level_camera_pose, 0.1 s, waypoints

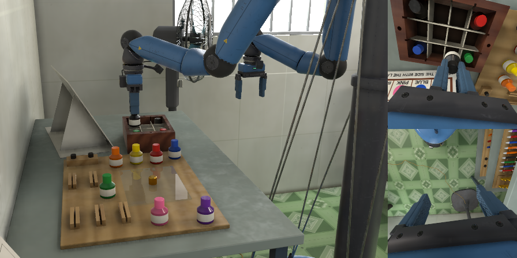R 225 377 1709, 0 100 0, -92 0 -38, 94. L -195 371 1438, 0 100 0, 21 0 -98, 20. Base. Camera 496, 0 29 96, 100 -1 0
R556594677500600500408500462094 L451593610500600500521500402020 B500500500

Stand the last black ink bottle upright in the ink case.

L451597610500600500522500402000
